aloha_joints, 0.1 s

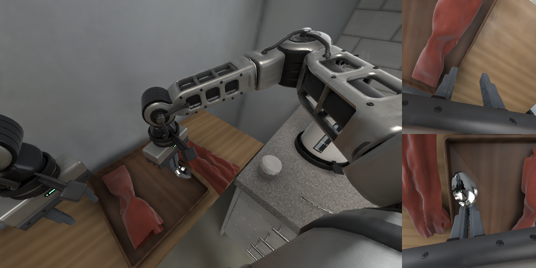R joints 95 23 -104 109 -90 77 49, 373 -46 66, 0 -1 -100, -59 81 0, 5. L joints 83 52 -84 132 -93 93 -63, 320 168 104, 0 0 -100, -62 78 0, 41. Torso joints 478. Base. Head -22 45. Camera 116 -30 444, 66 -27 -71, -38 -93 0
[1.445, 0.915, -1.472, 2.298, -1.626, 1.623, -1.095, 0.37, 1.654, 0.408, -1.820, 1.906, -1.566, 1.348, 0.853, 0.05, 0.478, 0.000, 0.000, 0.000, -0.384, 0.785]

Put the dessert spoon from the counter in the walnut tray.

[1.444, 0.916, -1.472, 2.298, -1.627, 1.622, -1.096, 0.46, 1.632, 0.328, -1.821, 1.931, -1.596, 1.335, 1.092, 0.04, 0.478, 0.000, 0.000, 0.000, -0.383, 0.785]
